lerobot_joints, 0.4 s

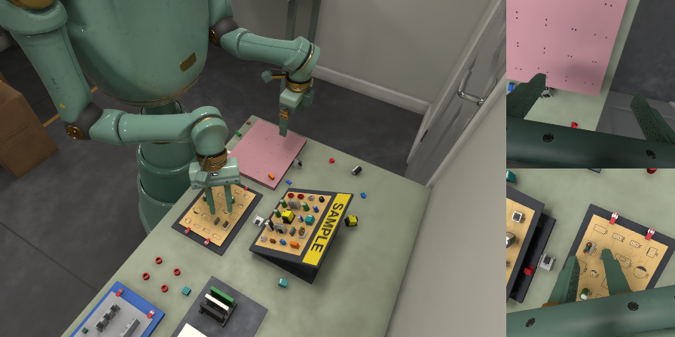R joints -2 5 -21 106 17 -110 -71, 369 -212 875, 29 -28 -91, -80 -60 -7, 30. L joints 12 -6 -14 96 47 -135 64, 389 134 897, 0 0 -100, 0 100 0, 110. Torso joints 472. Base. Camera 650 -555 1585, -30 54 -79, 86 51 1
{"right_j1.pos": -1.9, "right_j2.pos": 4.7, "right_j3.pos": -20.7, "right_j4.pos": 106.4, "right_j5.pos": 16.9, "right_j6.pos": -110.1, "right_j7.pos": -71.4, "right_grip.pos": 28, "left_j1.pos": 11.7, "left_j2.pos": -5.8, "left_j3.pos": -13.8, "left_j4.pos": 95.8, "left_j5.pos": 47.0, "left_j6.pos": -135.2, "left_j7.pos": 64.1, "left_grip.pos": 100, "t1.pos": 472.3, "forward.pos": 0.0, "left.pos": 0.0, "turn_left.pos": 0.0}

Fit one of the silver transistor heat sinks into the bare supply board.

{"right_j1.pos": 1.6, "right_j2.pos": -1.8, "right_j3.pos": -15.8, "right_j4.pos": 102.4, "right_j5.pos": 18.1, "right_j6.pos": -117.5, "right_j7.pos": -61.3, "right_grip.pos": 30, "left_j1.pos": 11.6, "left_j2.pos": -6.0, "left_j3.pos": -13.7, "left_j4.pos": 96.0, "left_j5.pos": 47.1, "left_j6.pos": -135.5, "left_j7.pos": 64.2, "left_grip.pos": 100, "t1.pos": 471.4, "forward.pos": 0.0, "left.pos": 0.0, "turn_left.pos": 0.0}
